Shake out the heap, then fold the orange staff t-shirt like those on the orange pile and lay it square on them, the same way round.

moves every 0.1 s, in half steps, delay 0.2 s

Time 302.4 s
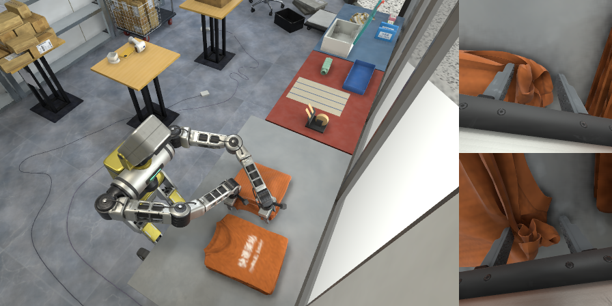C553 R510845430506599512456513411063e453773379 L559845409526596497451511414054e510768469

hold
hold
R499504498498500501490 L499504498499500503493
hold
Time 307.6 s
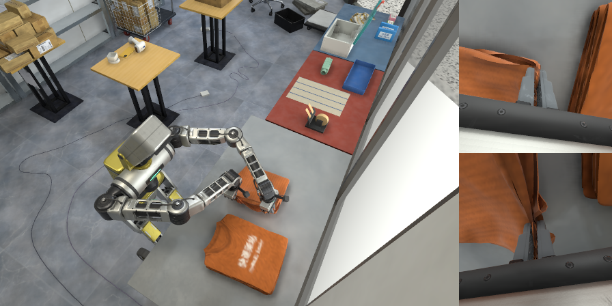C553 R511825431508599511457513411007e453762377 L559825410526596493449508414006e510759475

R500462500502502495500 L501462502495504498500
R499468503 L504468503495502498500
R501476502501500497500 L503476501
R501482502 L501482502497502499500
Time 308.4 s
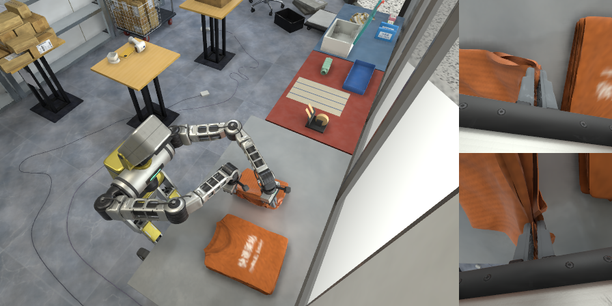C553 R511814432512599512457516411007e452756375 L560814410528595486447503415006e509755480

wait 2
R500490500499500498500 L500492500
R500480500 L500480500
R500468500500500496500 L500468500499498498500
R500460500500500496500 L500460500
R500454500499502494500 L502452499499500498500
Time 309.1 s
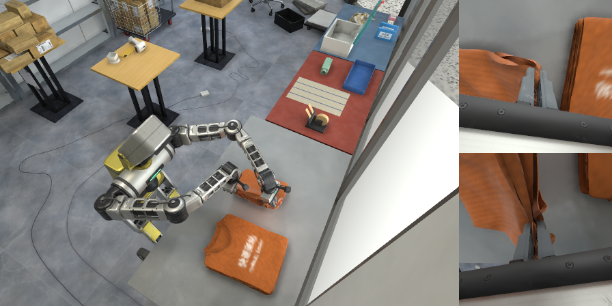C553 R511811432513598512457516411007e452753375 L560811410528595486447503415006e509753481

R501450502499502494500 L502448499499500498500
R501446502499500494500 L500446500498498496500
R500446500499500494500 L500448500
R500448500 L502448499
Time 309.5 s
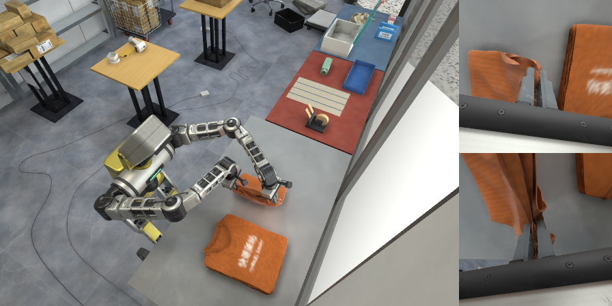C553 R511801432518598511457518411007e450747374 L560800410529595486448503415006e508749481

R502448499498500496500 L502448499497500499500
R502444499497500495500 L503444501496498497500e491472500
R500442500496498496500 L501442502498498496500
R501440497496498496500 L499440498498498496500
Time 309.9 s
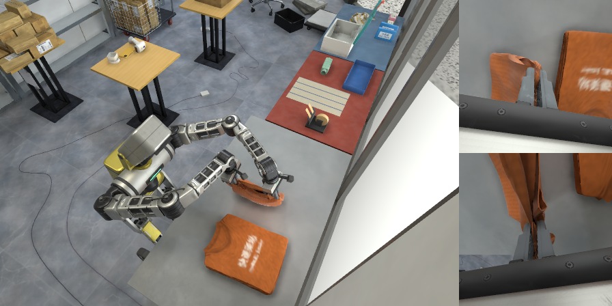C553 R512789431522597510458518411007e449741376 L560789410531594485449503414006e507743481

R501440497496498496500 L501440497498496496500
R500440496496498496500 L501440497498496496500
R500442496496498496500 L501442497496498497500
R502446495496498496500 L503446496496498497500
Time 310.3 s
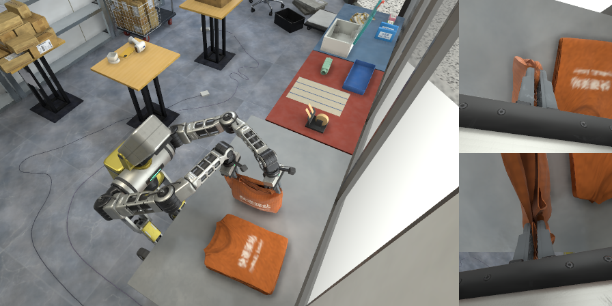C553 R512775431525597506460516410007e446735379 L561775410534593484451503413006e505738479

R499452494494498496500 L503452496498496496500
R500460491493496495500 L503460496496494497500
R501468488490494494500 L502468495494494496500
R501474479486490494500 L504474494494490496500
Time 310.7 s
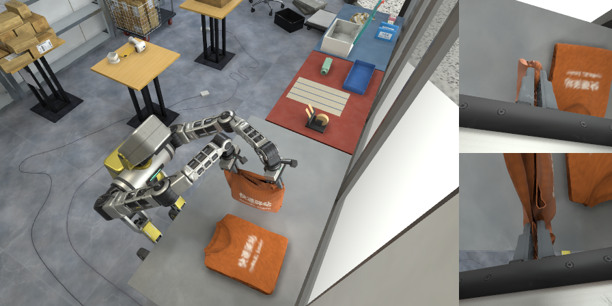C553 R512764430528596503462514408007e444730382 L561764409536592483453502412006e503734476

R499476471480486492500 L504474491492486497490
R498476461480484492500 L505476488490484498500
R499478453480484492500 L507478487489484496500
R500482446480484492500 L509480487489484496500
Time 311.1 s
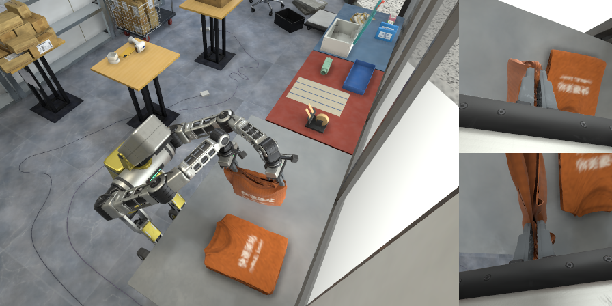C553 R512758424533594494471504404007e442726381 L562758408539590481461497408006e501732474

R498484443480486492500 L508482485490484498500
R499484440480486492500 L507486483490484498500
R501486439480484492500 L507488483489484496500
R501492441481484494500 L507492483487484497500
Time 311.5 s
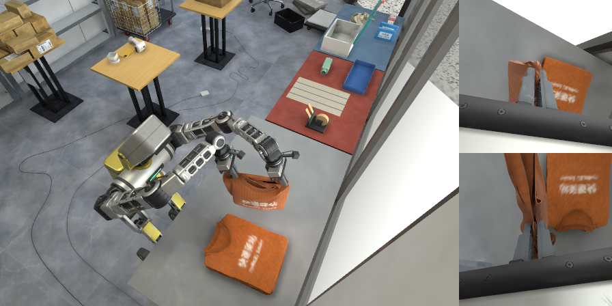C553 R511754412540590484482491402007e438723372 L564754404543588479472490404006e501731471

R502496443481484494500 L507496483487482497500
R505498444482484496500 L507500483487482497500
R507498443484482499500 L504500482486484498500
R508498440484482499500 L505500479486484498500
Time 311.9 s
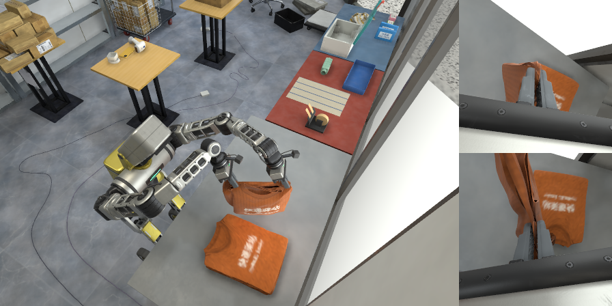C553 R512752399547585477494477403007e434722363 L565752401547585477485482403006e500731469

R510498436484482499500e490512458 L504498478486484498500
R513500433484482499500e493520456 L504498478486484498500
R515500432484482499500 L504500478486484498500
R517500435484482499500 L504502478486484498500
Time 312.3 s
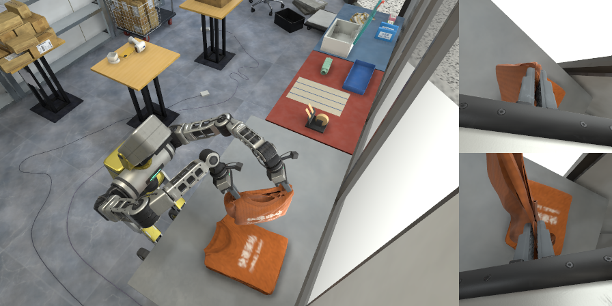C553 R514752385551582474507465406007e432725353 L566752396551582473496471404006e500731467

R517500435484482499500 L503500476486484498500
R520498434484482499500 L503498476486484498500
R521500435484482499500 L503498476486484498500
R521500440483482497500 L504500478486484498500
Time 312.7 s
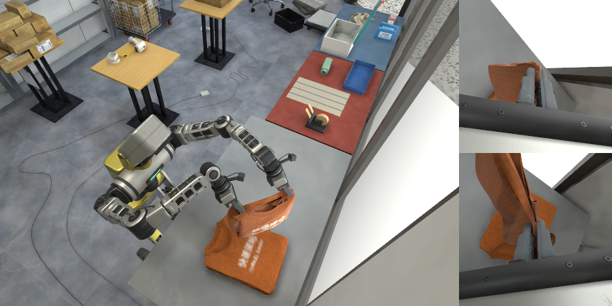C553 R518752371555578471520454413007e429727346 L567752391556578471507461408006e500732464

R523500444483482497500 L505502479486484498500
R525500447484484499500 L503502480486484498500
R525500452485484501500 L503500480486486498500
R523500452484486499500 L505500479486486498500
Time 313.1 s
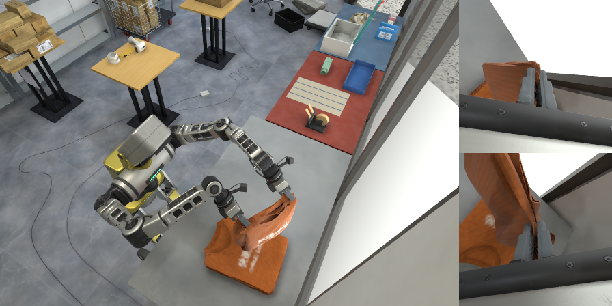C553 R523752357560574470530444423007e428730341 L568752386560574470518451415006e499732461

R523500452486488498500 L505502479484488499500
R526502453486488498500 L503502480484488499500
R527504455484488499500 L503502480485488501500
R527504457485488501500 L503502480485488501500
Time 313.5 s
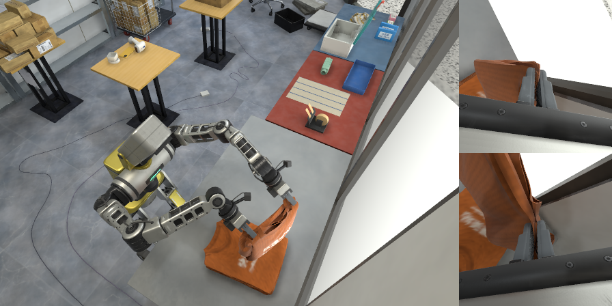C553 R528753346563570468538436433007e428733339 L569753381564570468525442423006e499733459

R527504457485488501500 L503504480484488499500
R528504459484488499500 L506504481486488498500
R528504459484488499500 L504506482487488500500
R531504460484488499500 L503506480485488501500
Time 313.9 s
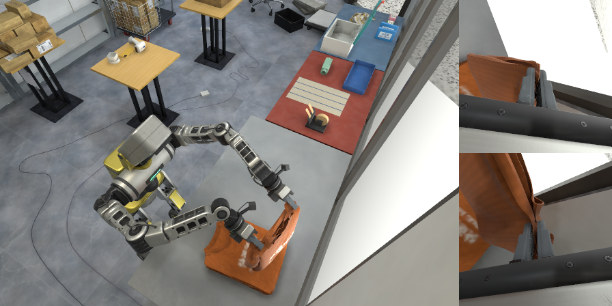C553 R534754337566567466544429445007e430736340 L570754377567566466532433433006e499735456

R532504461484488499500 L504504482484488499500
R531506464484488499500 L505504484484488499500
R532506466485488501500 L504506482487488500500
R530504471487490500500 L505506484487490500500
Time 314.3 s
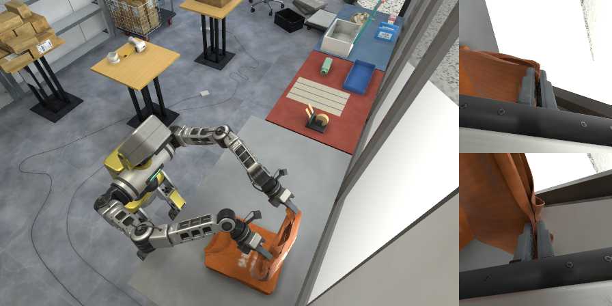C553 R541755328569563465549423459007e434740342 L570755372570562465538426444005e498736453

R526504476488490499500 L505504488488492499500
R520502483490492498500 L503502492491492500500
R514502488493496499500 L501502493494494501500
hold
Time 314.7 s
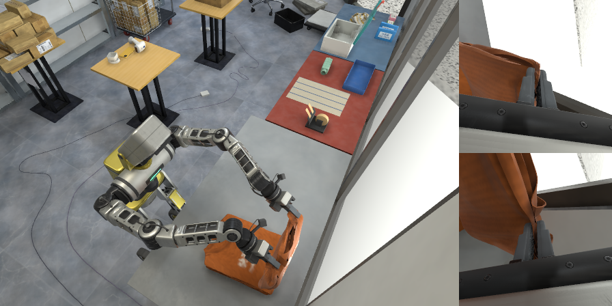C553 R548756322572560465552420470007e439743347 L572756369572559464542422454005e498737451

hold
R499498498
hold
R500500500
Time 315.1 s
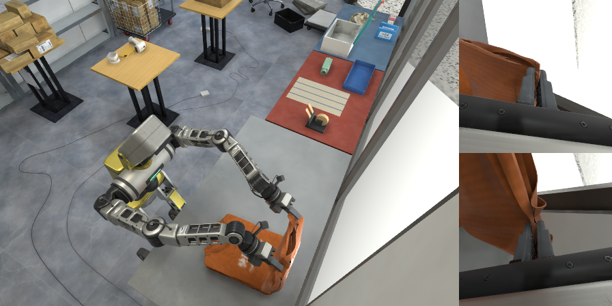C553 R549756321573559465552419472007e440743348 L572756369572559465543421456005e498738450

hold
hold
hold
hold
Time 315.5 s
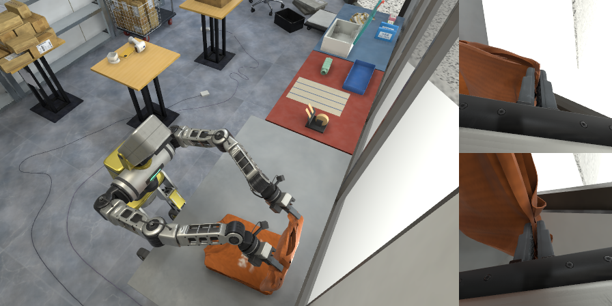C553 R549756320573559464552419472007e440743348 L572756369572559465543421456005e498738450

hold
hold
hold
hold
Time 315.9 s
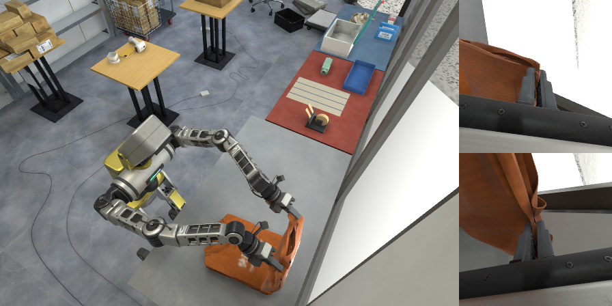C553 R549756320573559464552419472007e440743348 L572756369572559465543421456005e498738450

hold
hold
hold
hold
hold
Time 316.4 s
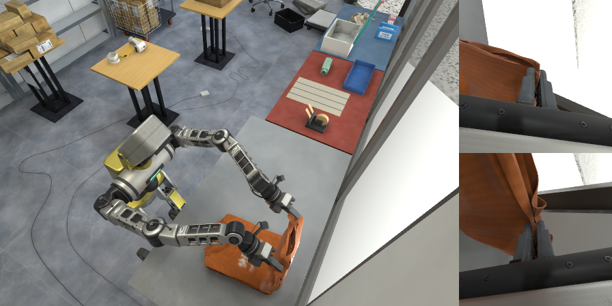C553 R549756320573559464552419472007e440743348 L572756369572559465543421456005e498738450

hold
R505504497 L504504498497500499500
R510510497497500499500 L510510497
R514518497496500497500 L514518497496498497500
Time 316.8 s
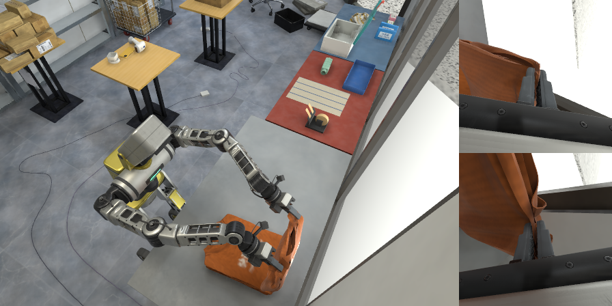C553 R549757320573559464552419472007e440744349 L572757368573559464542421456005e498738450

R513522495498500496500 L513522495
R512524496498500496500 L512522496496498497500
R510524497497500495500 L508524498496498496500
R504524498 L504524500496498497500e504502507
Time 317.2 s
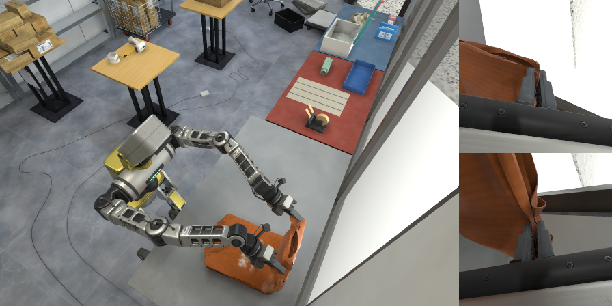C553 R552761319574557464550418473007e442747350 L575761367574557464542419458005e499741450

R498522501 L499522503497498499500
R489520505 L488518506498498501500
R480518510501500502500 L480518510499500503500
R472518512502500504500 L475518513500500504500
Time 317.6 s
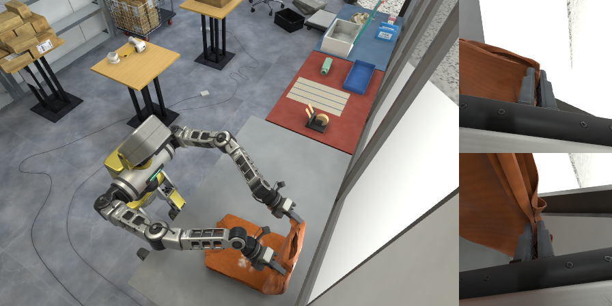C553 R552767320575555463549417474007e440748345 L574767368575555464541418460005e500741452

R471518513500500504500 L471520514502500504500
R473520514500500504500 L473520514502500504500
R473522514502500504500 L472520512502500504500
R472524512502500504500 L472522512502498504500
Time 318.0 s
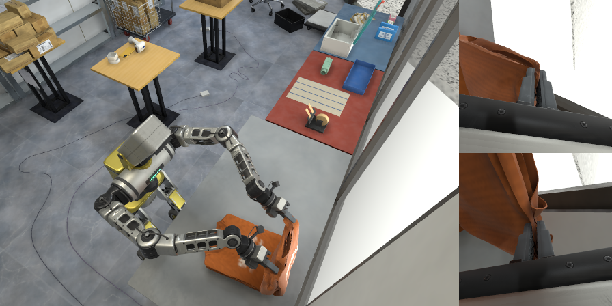C553 R546771323573558464551418473007e434747338 L568771371573558464543419459005e501739458

R472522512502500504500 L471522514502498504500
R471522514502498504500 L471524514500500504500
R471524513502500504500 L473524514500500504500
R472526512503500505500 L472524512503500505500
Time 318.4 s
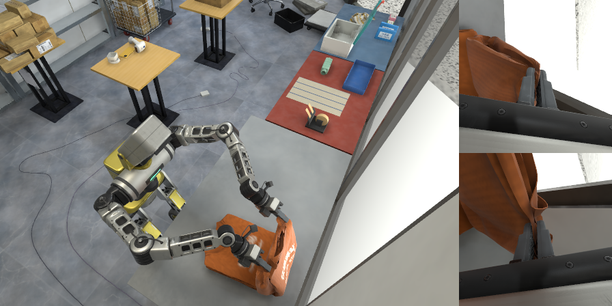C553 R540776326572560465553420472007e429747333 L562776374572560465545421459005e502738463

R472526512 L472524512
R472526512502500504500 L473526514502500504500e499492512
R473526514502500504500 L472526512502500504500e498492510
R474526511500500504500 L472526512503500505500
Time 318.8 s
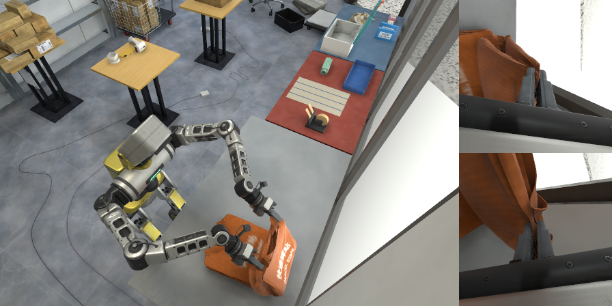C553 R533782329570562466555422471007e425748329 L556782377570562465547423457005e503737466

R474526511500500504500 L475526513
R473528514503500505500 L475528513500498504500
R473528514503500505500 L472528512502498504500
R474528511502500504500e487498491 L473528514503500505500
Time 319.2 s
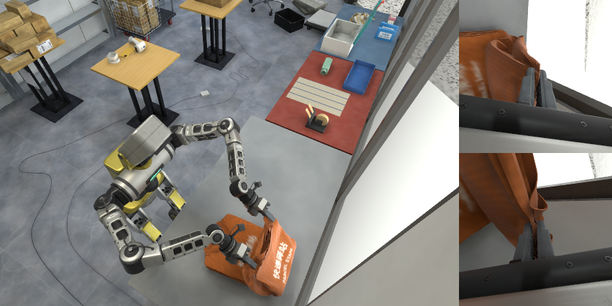C553 R528788331568565467557424470007e422749326 L550788379568565466550425457005e503738468

R473528514502500504500 L473528514
R473528514502500504500 L473528514502500504500e507514510
R472530512502500504500 L472530512502500504500e511524508
R472530512500500504500 L472530512502500504500e510522511
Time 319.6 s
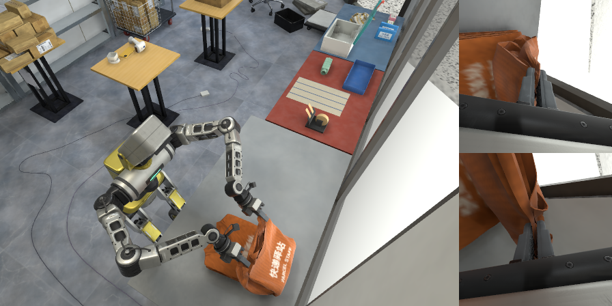C553 R522794334567567467559426469007e419749324 L544794382567567467552427455005e504739470

R472530512500500504500 L473528514502500504500e510524511
R472530512502500504500 L473528514502500504500e511530508
R473530514502500504500 L473532514504500503500e512534510
R473530514502500504500 L472530512502500504500e511538508
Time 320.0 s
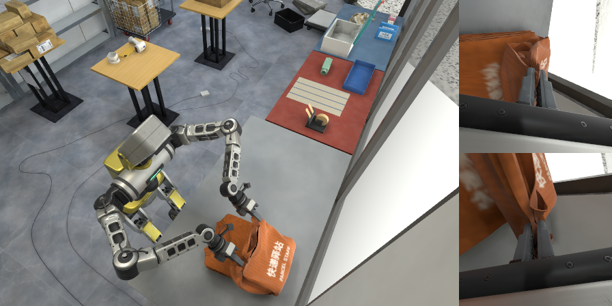C553 R515801337565569468561428468007e416751322 L538800385565569468553429454005e507745473

R473530514502500504500 L473530514502500504500e510538511
R476526510502500504500 L477528512502500504500e508538507
R479522508502500504500 L479522508502500504500e507534510
R483518506 L484518508e504528504
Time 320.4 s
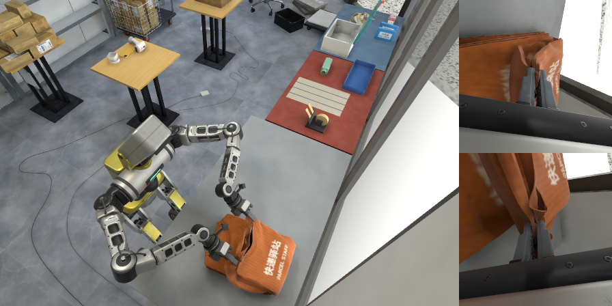C553 R510807340563571469563429467007e414753320 L532807388563571469555431453005e509754475

R489512505 L489512505e504518507
R495506503501500502500 L495506503e502510504
hold
L500500500
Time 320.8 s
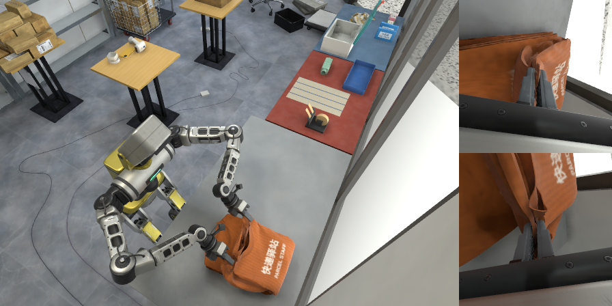C553 R507810341562572470564431466007e414754320 L530810389563572469555432452005e510758476

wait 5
R497504504 L496504502501500502500
R492508506 L492508506e502518504
R487512509499500503500 L488512511501502502500e503526510
R485514510 L486514512501502502500e502522508
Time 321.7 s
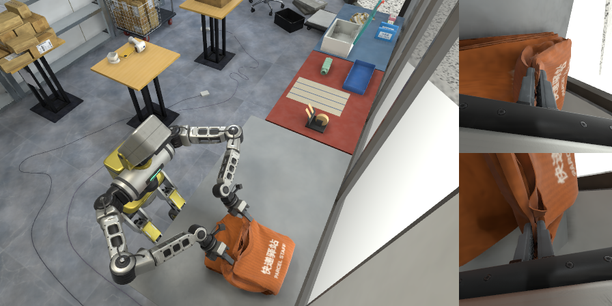C553 R507810341562572470564431466007e414754319 L529810389562572470555432452005e510760476

R482518514502500504500 L484518513503500501500
R480522513 L482520514504500503500e501520506
R481520512502500504500 L480520514e502532508
R482520514 L480518514502500504500
